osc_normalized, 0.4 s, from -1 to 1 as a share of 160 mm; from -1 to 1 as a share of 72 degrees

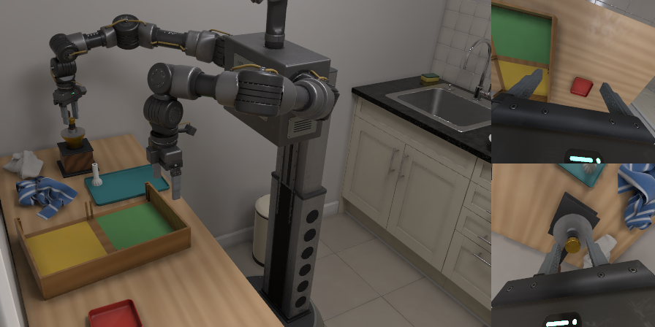R 595 -542 216, 0 0 -100, 77 64 0, 48. L 538 233 326, 0 0 -100, 0 100 0, 110. Base. Camera 969 1256 1010, -48 -73 -49, -85 53 5

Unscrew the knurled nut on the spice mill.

[0.002, 0.002, -0.013, 0.000, 0.000, 0.000, 0.92, 0.000, 0.000, 0.000, 0.000, 0.000, 0.000, -1.00, 0.000, 0.000, 0.000]
